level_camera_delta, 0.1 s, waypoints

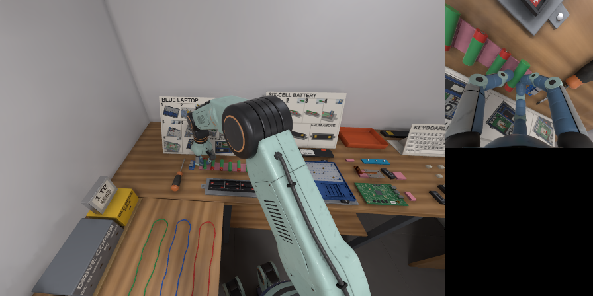R -92 595 512, 0 100 1, -100 0 -9, 10, tips 0 -19 145, 6 8 142, -6 8 142. Base. Camera 637, 0 70 72, 100 0 0

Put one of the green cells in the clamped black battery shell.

R516484475500462500490t500515493i492491493m508491493
